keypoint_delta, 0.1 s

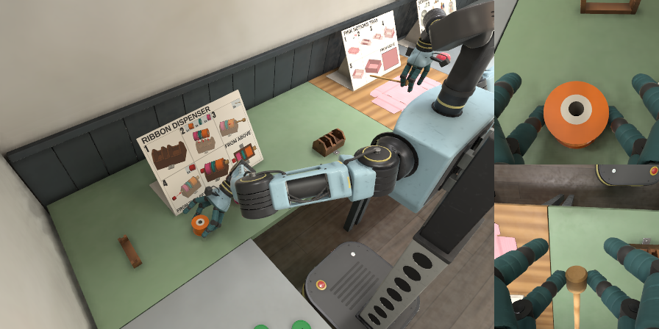R 596 634 1023, 0 100 0, -76 0 -65, 48, tips 19 -33 131, 19 32 131, -19 16 134, -19 -17 134. L -168 881 583, -66 54 -52, -62 0 79, 98, tips 19 57 131, 19 -57 131, -19 -34 134, -19 34 134. Base. Camera 922, -1 72 69, 100 1 0

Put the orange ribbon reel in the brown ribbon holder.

R500500500503500503496500497t500500500i500500500m500488496r500513496 L503487502505502498499502505t500500500i500500500m500517497r500482497 B500500500
